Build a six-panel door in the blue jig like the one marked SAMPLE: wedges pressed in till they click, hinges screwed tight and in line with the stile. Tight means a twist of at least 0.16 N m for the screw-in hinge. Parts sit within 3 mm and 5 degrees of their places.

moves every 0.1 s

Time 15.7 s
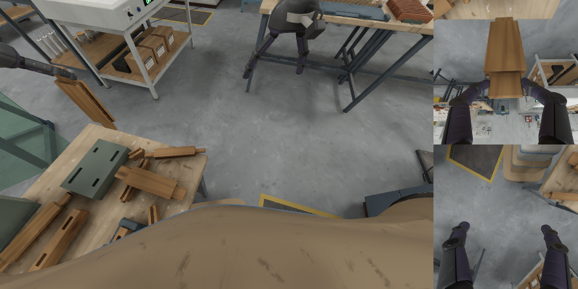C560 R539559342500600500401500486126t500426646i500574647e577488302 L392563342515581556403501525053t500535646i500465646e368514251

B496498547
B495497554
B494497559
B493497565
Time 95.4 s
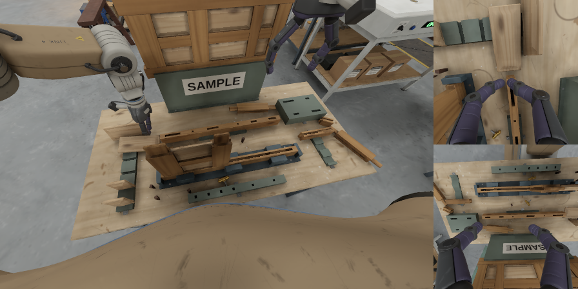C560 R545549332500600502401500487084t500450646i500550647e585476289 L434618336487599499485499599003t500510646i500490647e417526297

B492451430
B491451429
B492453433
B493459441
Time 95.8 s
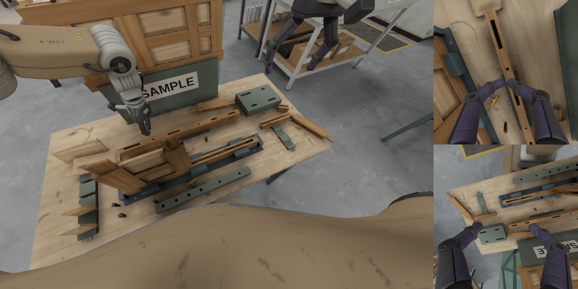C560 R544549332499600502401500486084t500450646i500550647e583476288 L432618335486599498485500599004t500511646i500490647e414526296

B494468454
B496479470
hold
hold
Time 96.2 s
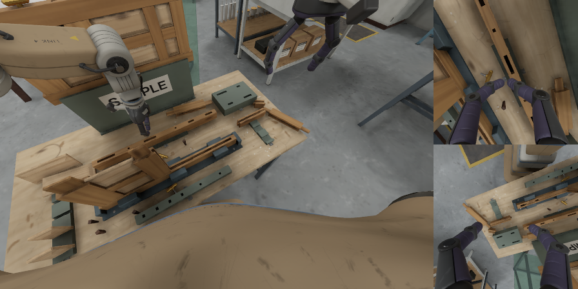C561 R543549330499600502401499486084t500450646i500550647e583475285 L432618334486599499485499599004t500511646i500490647e412525293

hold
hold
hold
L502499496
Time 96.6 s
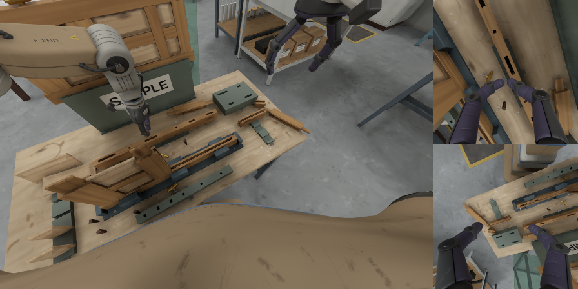C561 R544549330500600502401500487084t500450646i500550647e585475285 L433618333486599499485499599004t500511646i500490647e414525293

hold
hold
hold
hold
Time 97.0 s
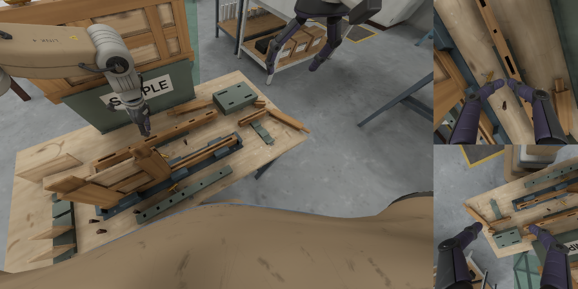C561 R544549330500600502401500486084t500450646i500550647e585475285 L433618333486599499485499599004t500511646i500490647e414525293

L497499496t500501500i500499500
L480500492501496499500t500513500i500487500
L460500486501493497500t500524500i500476500
L446501483501491497500
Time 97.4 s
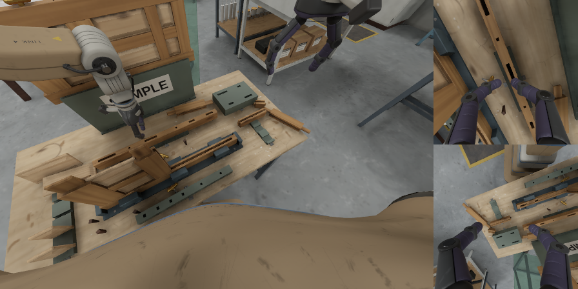C561 R544549330499600502401500486084t500450646i500550647e585475285 L425618331488599499481498598025t500522647i500481647e405525290

R499500497 L443502482501492497500
L442502481501492497500
L444502480501493497500
L445502480501493498500
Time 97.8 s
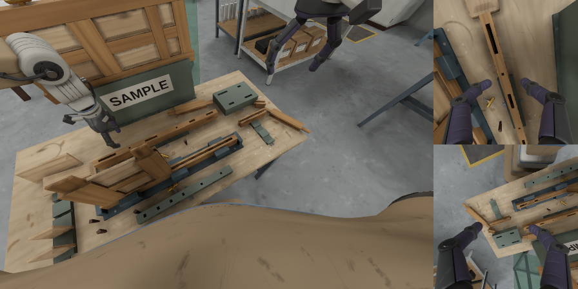C561 R544549330500600502401500486084t500450646i500550647e585475285 L402619324493600500470498595052t500535646i500466647e386525278

L445502480500493499500
L446501479500494499500
L446501478500494499500e483503481
L447502477500495499500e487503484
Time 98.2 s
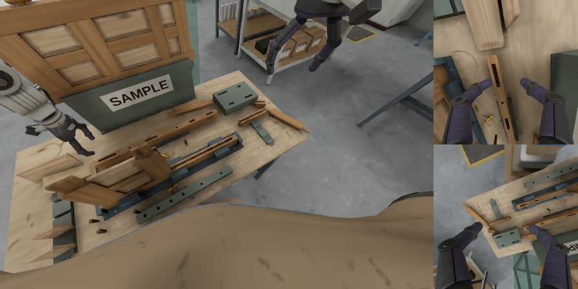C561 R544549330500600502401500486084t500450646i500550647e586475285 L379620316496600500461499592052t500535646i500466647e374526266

L447502477500495499500
L447501476500496499500
L447501476500496499500
L448501476500495499500
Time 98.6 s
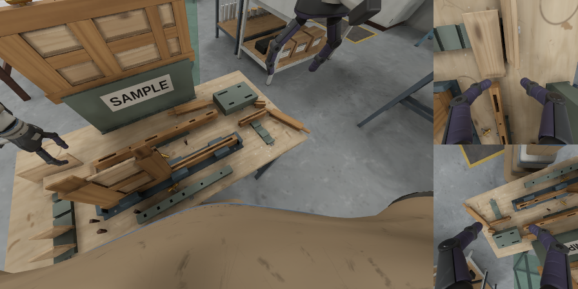C561 R544549330500600502401500486084t500450646i500550647e586475285 L357622307499600500456500590052t500535646i500466647e369528257

L449502475500495499500e502515505
L457501478500496500500e505516512
L465501481500497500500
L481499488
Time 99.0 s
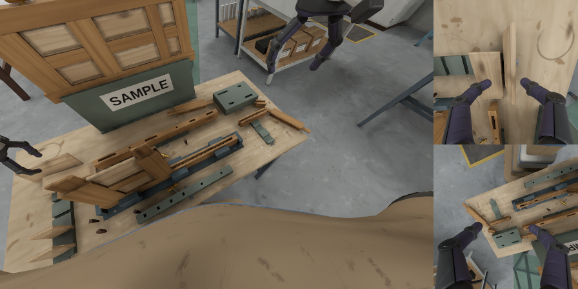C561 R544549330500600502401500486084t500450646i500550647e586475285 L337622299501600500450501587052t500535646i500466647e368532256

L496500494
hold
hold
L505508498
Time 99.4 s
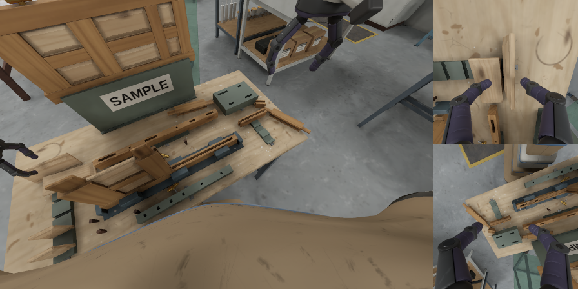C561 R545549330500600502401500486084t500450646i500550647e586475285 L335623298500600500450500587052t500535646i500466647e368532256

L506516498500499501500
L506519498
L504516497
L503514497
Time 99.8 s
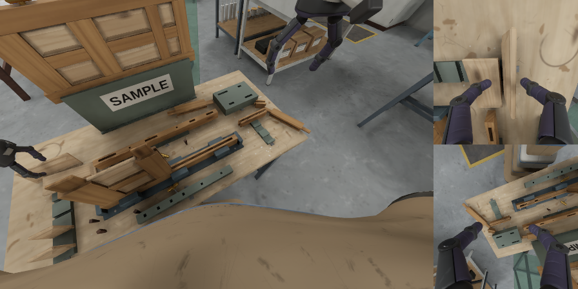C561 R544549330500600502401500486084t500450646i500550647e586475285 L336630299500600499449500586052t500535646i500466647e369537258

L504512496t500495500i500505500
L504507496
Lt500495500i500505500
Lt500494500i500506500
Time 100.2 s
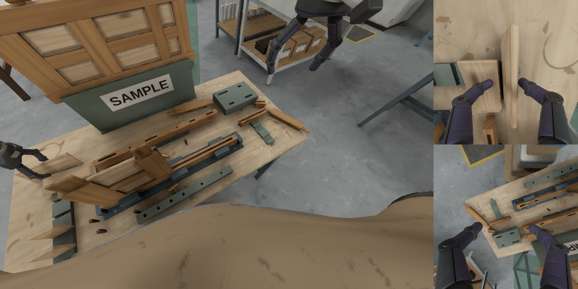C561 R544549330500600502401500486084t500450646i500550647e586475285 L336634299500600500449500586043t500530646i500470647e370539259

Lt500494500i500506500
Lt500494500i500506500
Lt500494500i500506500
Lt500494500i500506500
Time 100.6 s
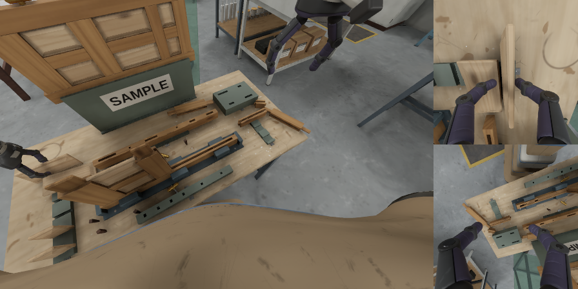C561 R544549330500600502401500486084t500450646i500550647e586475285 L336634299500600500449500586030t500523646i500477647e370539259

Lt500494500i500506500
Lt500494500i500506500
Lt500494500i500506500
Lt500494500i500506500
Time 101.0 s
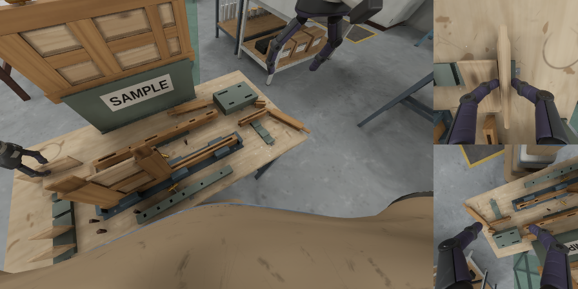C561 R544549330500600502401500486084t500450646i500550647e586475285 L336634299500600500449500586017t500516647i500482647e370539259

Lt500494497i500509496
Lt500485492i500525488
Lt500476486i500537477
Lt500474485i500538476
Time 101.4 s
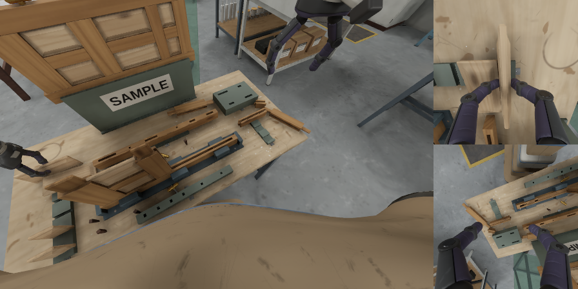C561 R544549330500600502401500486084t500450646i500550647e586475285 L336634299500600500449500586014t500515645i500484646e370539259

L504496497t500474486i500538477
L506483498500501500500
L510468499500503500500
L521458504500510500500
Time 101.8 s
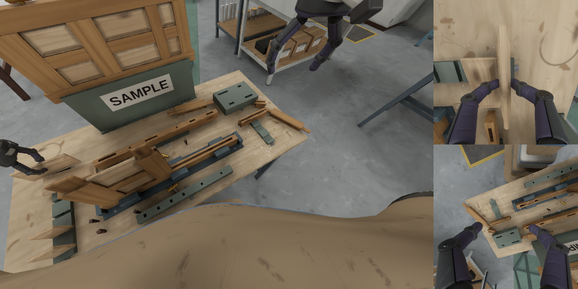C561 R545549330500600502401500486084t500450646i500550647e586475285 L337628300500600500451500587013t500514645i500484646e369535257

L534456510500518500500
L547461516499525500500
L554467519499530500500
L557471519499532500500
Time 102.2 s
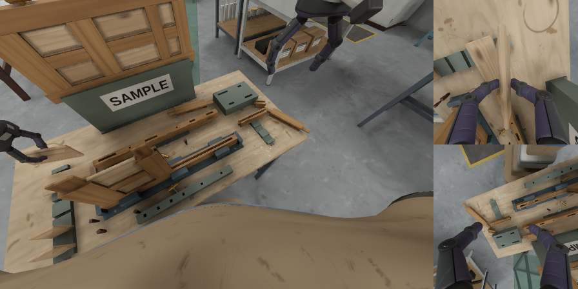C561 R545549330500600502401500486084t500450646i500550647e586475285 L353613307499600500481499598013t500514645i500484646e368525255

L559471518499534499500
L561471515499534499500e519480526
L561471512499535499500e522475526
L561470507499536499500e524474525
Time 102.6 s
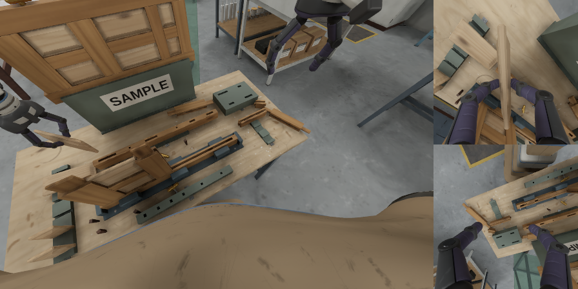C561 R544549330500600502401500487084t500450646i500550647e586475285 L376601314499600501528500596013t500514645i500484646e372517260

L562470504499538499500e527471524
L561471501499538499500e528472522
L561470499499538499500
L560470497499538500500e532475520
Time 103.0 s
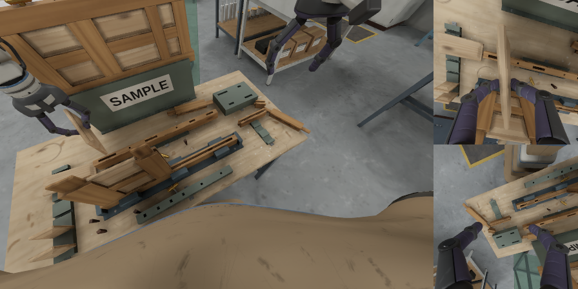C561 R544549330500600502401500487084t500450646i500550647e585475285 L399590316499600500573501568013t500514645i500484646e380505265

L562469496499539499500e538471519
L563470495499539499500e541472518
L561471496499538499500e542477518
L562471496499539499500
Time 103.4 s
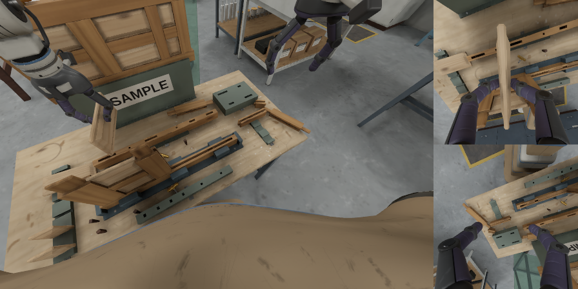C561 R544549330500600502401500486084t500450646i500550647e585475285 L424577315498600501598501519013t500514645i500484646e394493269

L561471496499539499500
L561471496499538499500
L561472496499538499500
L562475496499540499500
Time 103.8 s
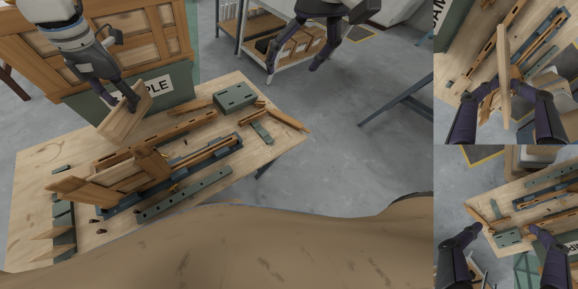C561 R544549330500600502401500486084t500450646i500550647e585475285 L448565315499600500594501465013t500514645i500484646e412484272

L561484495499539500500
L558503496500538500500
L551525496500533499500
L536545497500524499500
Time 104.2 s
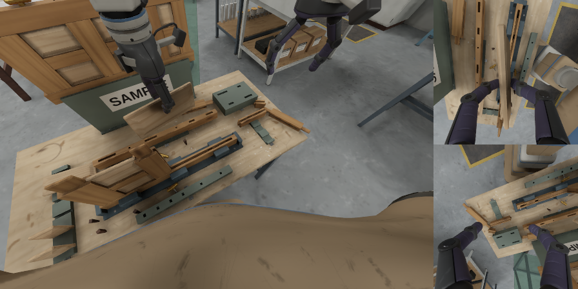C561 R544549330500600502401500486084t500450646i500550647e585475285 L471566314498600500563501422013t500514645i500484646e430483276

L521558497500515499500
L509563497500507499500
L504566497500503499500
L500565498
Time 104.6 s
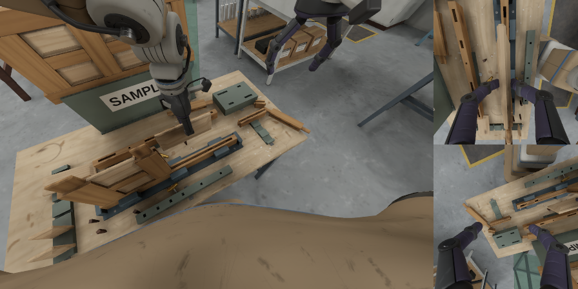C561 R544549330500600502401500486084t500450646i500550647e585475285 L478591314498600499550500414013t500514645i500484646e436496286

L498561498
L497554498
L497545498
L497534498
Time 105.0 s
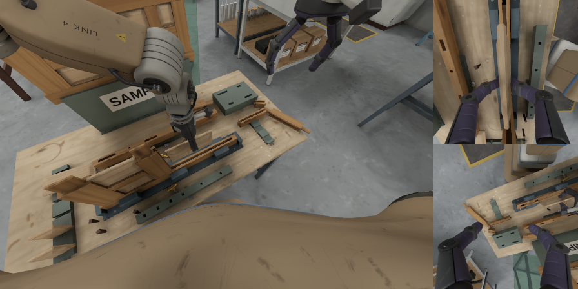C561 R544549330499600502401500486084t500450646i500550647e585475285 L478613314499600499550500414013t500514645i500484646e438510292

L498525498
L498512498
hold
L499500498
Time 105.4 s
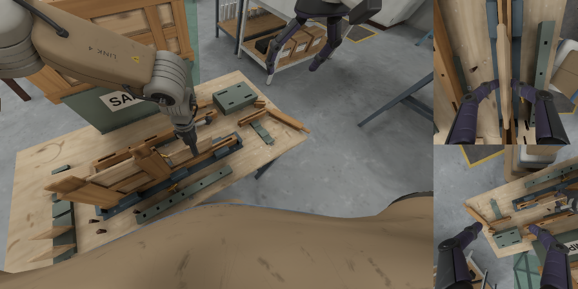C561 R544549330499600502401500486084t500450646i500550647e585475285 L478620314499600500551500414013t500514645i500484646e439515294

hold
hold
L497500495501500500500
L495501493
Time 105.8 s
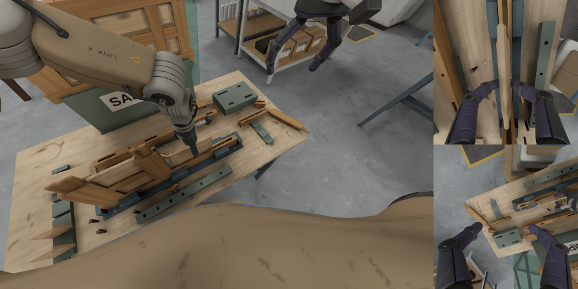C561 R544549330499600502401500486084t500450646i500550647e585475285 L477620314499600500551501414013t500514645i500484646e438515294

L494501492502500500500
L494502492t500475487i500539476
hold
hold
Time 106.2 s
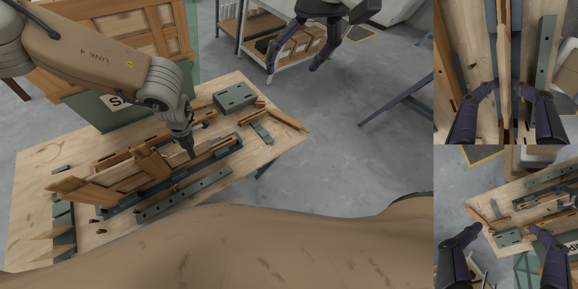C561 R544549330500600502401500486084t500450646i500550647e585475285 L476621312499600502551502414013t500514645i500484646e437515294

L499499498
hold
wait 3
L500498498
hold
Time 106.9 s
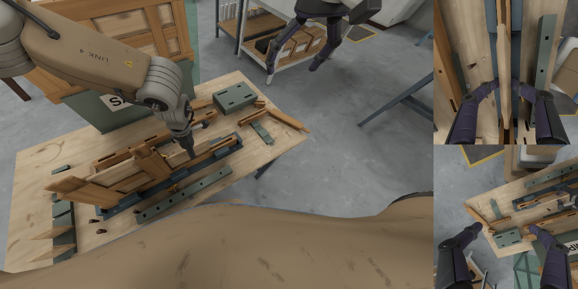C561 R544549330500600502401500486084t500450646i500550647e585475285 L476621312499600502551502414013t500514645i500484646e436515294

hold
hold
L497501497
L495502495
L493502494
